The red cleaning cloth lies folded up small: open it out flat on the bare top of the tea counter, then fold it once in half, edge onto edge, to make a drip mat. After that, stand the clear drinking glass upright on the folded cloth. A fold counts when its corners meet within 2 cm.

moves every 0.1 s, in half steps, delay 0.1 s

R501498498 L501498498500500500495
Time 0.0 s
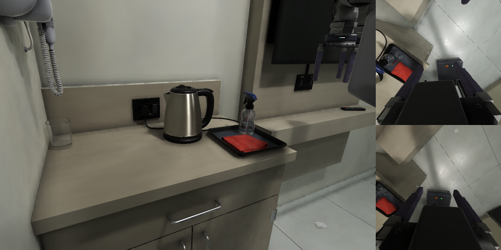C519 R659525459500600500595500468080e658462434 L623525436500600500595500468080e615462412

L493498496502494501500
L481498489503488502487
L461498480508476502500
L442496472511466504490
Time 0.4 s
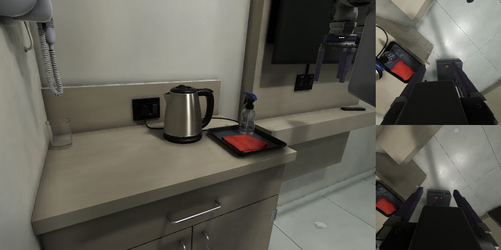C519 R659525459500600500595500468080e658462434 L621525435499600501596501473067e614462411

L426496467516460504500
L419494468518458505491
L413494467518458505500
L409492467519458504491
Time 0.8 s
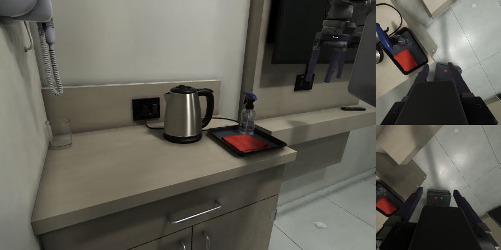C519 R659525459500600500595500468080e658462434 L607524430495599511600505499049e604462400

L401490467521460503500
L397488467524462502492
L392486467524462502500
L388484466524464502497
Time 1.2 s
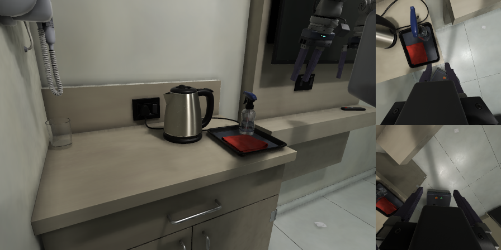C519 R659525459500600500595500468080e658462434 L588523423489597522596505526033e592462386

L399484471522470501500
L422486476518478501500
L453490485511486501500
L479494493
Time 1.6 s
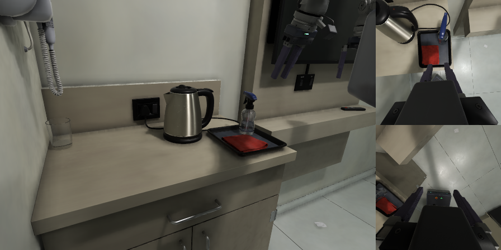C519 R658524459500600500595500468080e658462434 L570520418484593533590500544030e579462374

hold
hold
hold
hold
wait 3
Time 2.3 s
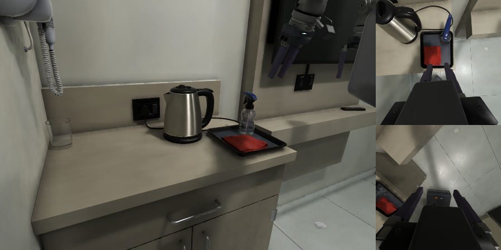C519 R659525459500600500595500468080e658462434 L568520418483593533589500545030e578462372

L501498498
R501504498e500506500 L501504498e499506497
R501514498e500518500 L501514498e499518497
R501528498e500530500 L501528498e499530497
R500542500e500540500 L501540498e500540500
R500552500e500548500 L501552498e499548502
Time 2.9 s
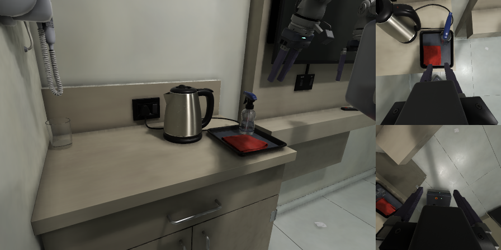C519 R659528459500600500595500468080e658464434 L568524418483593533589500545030e578464372

R500562500e500552500 L501560498e497552505
R501562498e498550499 L500560500e497550505
R501562498e498550499 L500560500e498550503
R501560498e500550500 L501556498e500550500
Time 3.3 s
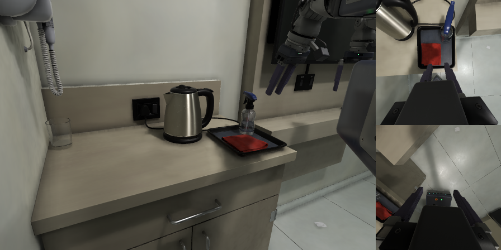C519 R659538459500600500595500468080e658474434 L568534418483593532589500545030e578474373

R501562498e500550500 L501558498e500550500
R501562498e500550500 L501558498e500550500
R501560498e500550500 L501556498e500550500
R501562498e500550500 L501558498e500550500
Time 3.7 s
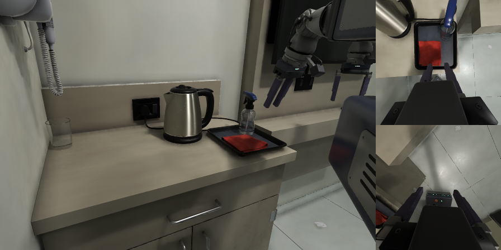C519 R659548459500600500595500468080e658484434 L568544418484593532589500545030e577484373

R501560498e500550500 L501556498e500550500
R500560500e500550500 L501558498e500550500
R500560500e500550500 L501556498e500550500
R500560500e500550500 L500558500e500550500
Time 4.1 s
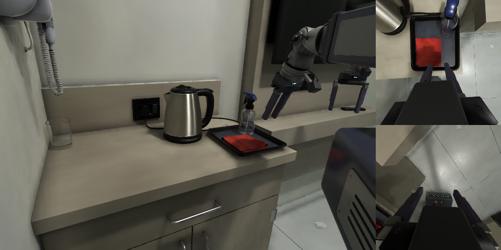C519 R659558459500600500595500468080e658494434 L568554418484593532589500545030e577494373

R499562497e498550499 L500558500e499550502
R501560498e498550499 L501558498e500550500
R501554498e500550500 L501552498e502550497
R501546498e500548500 L501542498e502548492
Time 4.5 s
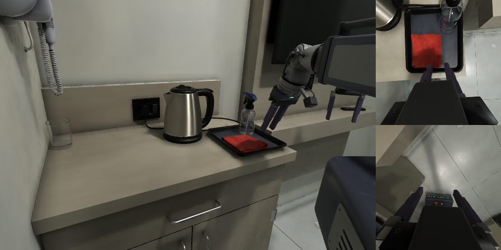C519 R658568459500600500595500468080e658504434 L568564418484593532589500545030e577504373

R501530498e500532500 L500528500e501532494
R500512500 L501510498e502514497
hold
hold
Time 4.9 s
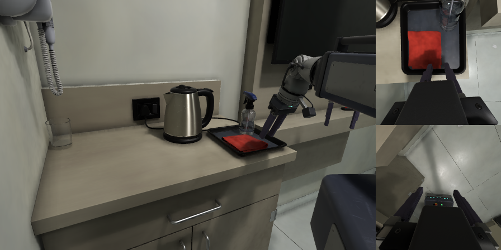C519 R658574459500600500595500468080e658511434 L568569418483593533589500545030e578511372

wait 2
R501504498 L500502500
R501516498e501518498 L500516500e500518500
R501532498e501534498 L501532498e500534500
R501542498e500544500 L501542498e499544497
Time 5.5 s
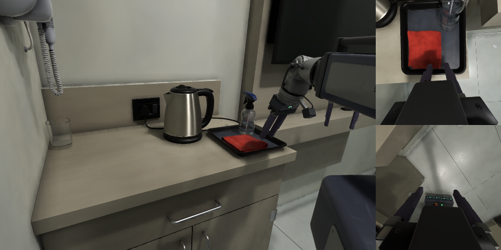C519 R658575459500600500595500468080e658512434 L568570418483593533589500545030e578512372

R501538498e500540500 L501538498e499540497
R501522498e500524500 L500522500e501524498
hold
L501496498
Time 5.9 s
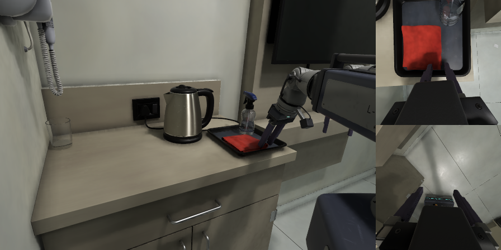C519 R659582459500600500595500468080e658519434 L568577418483593533589500545030e578519372

R500496500
hold
hold
L500498500500500500470
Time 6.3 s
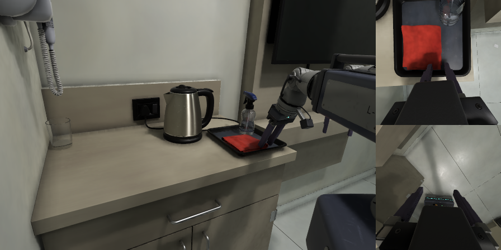C519 R658582459500600500595500468080e658519434 L568577418483593533589500545030e578519372

hold
hold
hold
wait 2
L501498498
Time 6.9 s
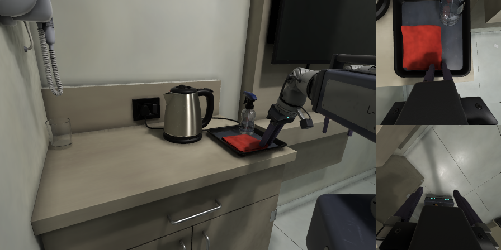C519 R658582459500600500595500468080e658519434 L568577418483593533589500545014e578519372

hold
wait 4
R501496498 L501496498
R501488498e500490500 L501488498e501490498
R501474498e500476500 L501472498e501476498
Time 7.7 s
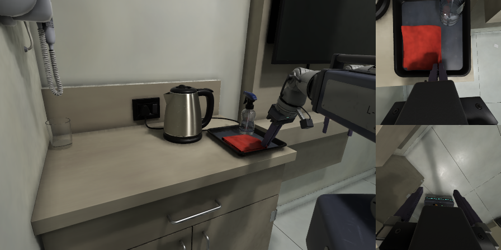C519 R658582459500600500595500468080e658519434 L568577418483593533589500545003e578519372

R501456498e500460500 L500456500e499460497
R501442498e500452500 L500442500e500452496
R500432500e500448500 L500432500e503448490
R500434500e500450500 L501432498e503450490
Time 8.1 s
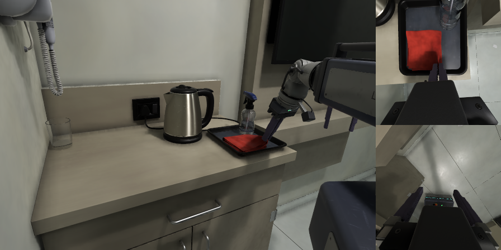C519 R659575459500600500595500468080e658512434 L568571418483593533589500545003e578512372

R500434500e500450500 L501434498e502450492
R501436498e500450500 L501438498e499450497
R501436498e500450500 L500438500e498450499
R501434498e500450500 L501436498e499450497
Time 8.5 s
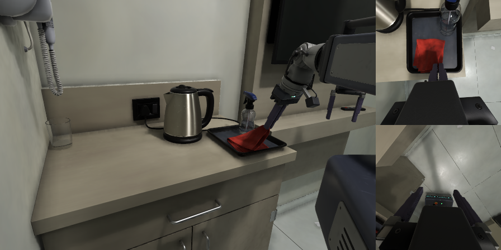C519 R658565459500600500595500468080e658502434 L568560418482592535589500545003e578502371

R501434498e500450500 L501438498e499450497
R501436498e500450500 L501438498e499450497
R501440498e500450500 L500444500e499450502
R500450500e500452500 L500454500e497452505
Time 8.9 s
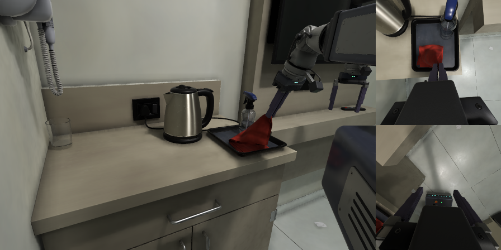C519 R659556459500600500595500468080e658492434 L568551418482592535589500545003e578492371

R500466500e500468500 L500468500e497468505
L501486498
hold
hold
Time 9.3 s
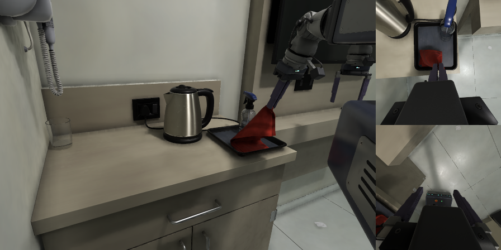C519 R658548459500600500595500468080e658486434 L568544418483593533589500545003e578486372

hold
hold
L510502494497510498500
L523504488492522498500
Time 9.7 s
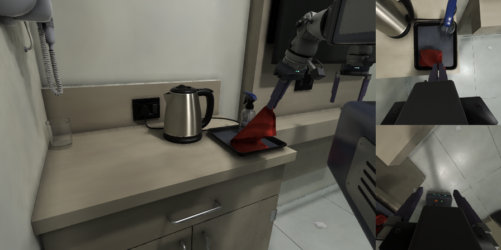C519 R658549459500600500595500468080e658486434 L568544418483593533589500545003e578486372

L537510480486538497500
L545512470482548495500
L545512466481554494500
L537510463481556494500
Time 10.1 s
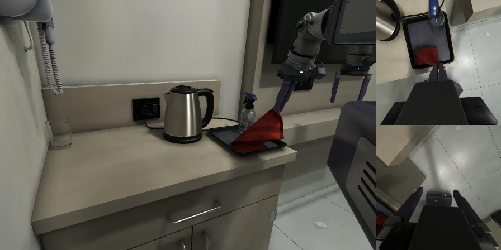C519 R658549459500600500595500468080e658486434 L574546415492596528597501525003e578486372

L523508463481558494500
L513506461481558494500
L503504463482558495500
L493502464482558495500
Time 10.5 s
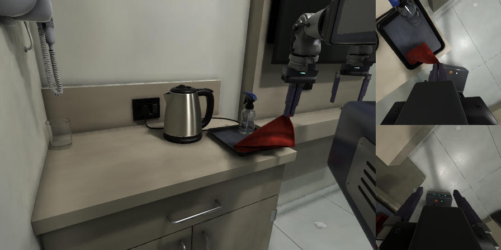C519 R658549459500600500595500468080e658486434 L579548408504599516599498488003e576486372

L487500463482558495500
L483500458482556495500
L481498452482556492500
L478494446480556491500
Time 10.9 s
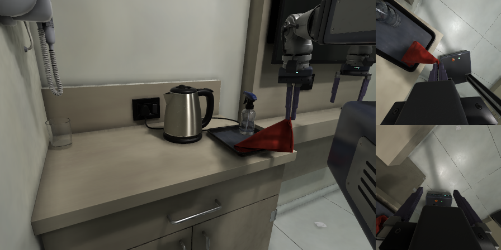C519 R658549459500600500595500468080e658486434 L577548400512599502587491452003e571486374

L475492440478556490500
L468490431478556490500
L456488415477550492500
L440486404478540494500
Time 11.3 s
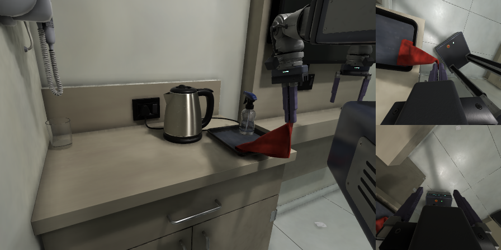C519 R658549459500600500595500468080e658486434 L573547391515598486567479429003e565486375

L417488411482528499500
L397490430486518501500
L383492443488512505500
L378494447492508507500
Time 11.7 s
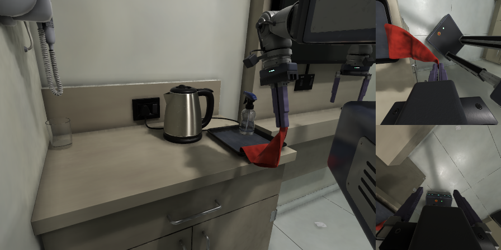C519 R658549459500600500595500468080e658486434 L557545373513594469547467418003e556486368

L378496447493506508500
L379496443495506509500
L380496441495506509500
L379496443495506509500
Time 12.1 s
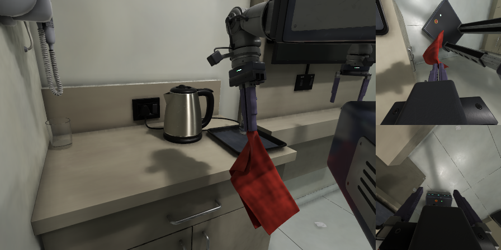C519 R658549459500600500595500468080e658486434 L534544363509593464544464418003e540486363

L378496447496504511500
L376496448496504516500
L376498451498504520500
L372498450500504525500
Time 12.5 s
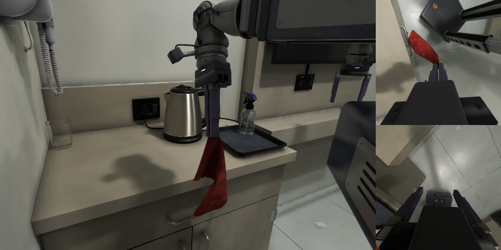C519 R658549459500600500595500468080e658486434 L511544352502592462544465417003e526486356

L372496450503506531500
L372492450504508537500
L371488452507508541500
L373482456507508541500
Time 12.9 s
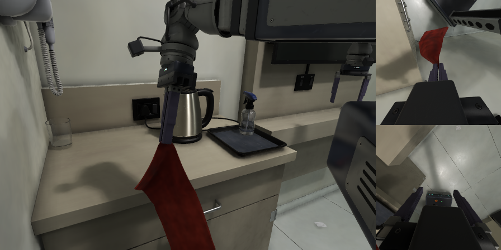C519 R658549459500600500595500468080e658486434 L487544343485592463546474415003e515486348

L392480464507508536500
L418482474507506529500
L454486488504504518500
hold
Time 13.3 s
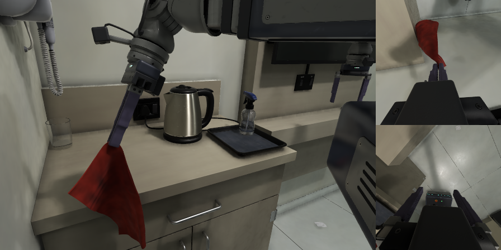C519 R658549459500600500595500468080e658486434 L466541335464588469547488412003e510486340

hold
hold
hold
L501498498502500501500
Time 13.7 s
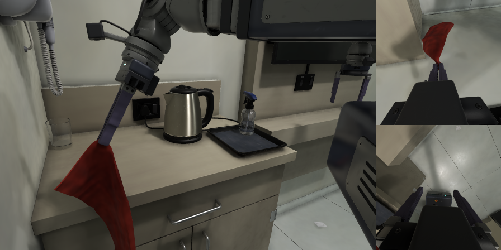C519 R658549459500600500595500468080e658486434 L464540335460586469546490412003e510486339

hold
hold
hold
hold
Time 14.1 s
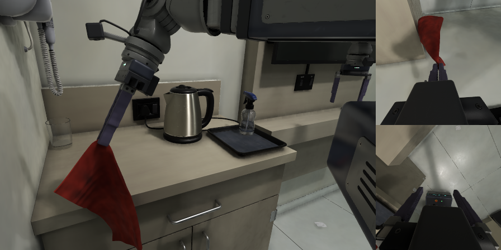C519 R658549459500600500595500468080e658486434 L464540335460586470546490412003e510486339

hold
hold
hold
hold
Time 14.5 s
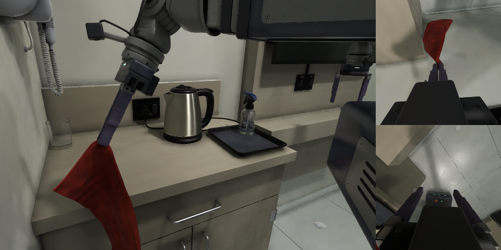C519 R658549459500600500595500468080e658486434 L464540335460586470546490412003e510486339

hold
hold
hold
hold
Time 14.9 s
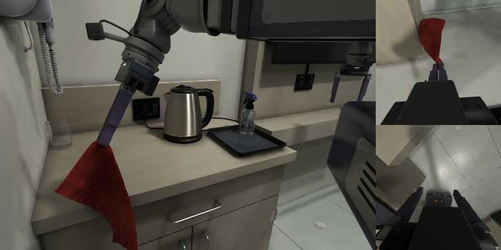C519 R658549459500600500595500468080e658486434 L464540335460586470546490412003e510486339

hold
hold
hold
hold
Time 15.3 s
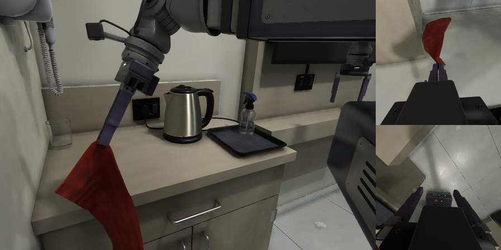C519 R658549459500600500595500468080e658486434 L464540335460586470546490412003e510486339

hold
hold
hold
hold
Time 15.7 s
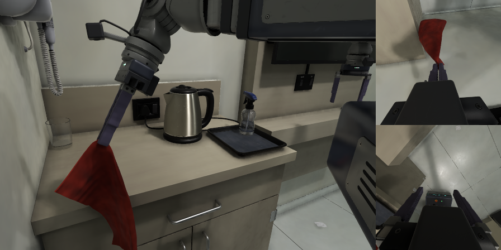C519 R658549459500600500595500468080e658486434 L464540335460586470546490412003e510486339

hold
hold
hold
hold
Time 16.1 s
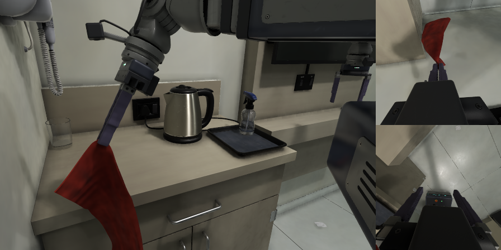C519 R658549459500600500595500468080e658486434 L464540335460586470546490412003e510486339

hold
hold
hold
hold
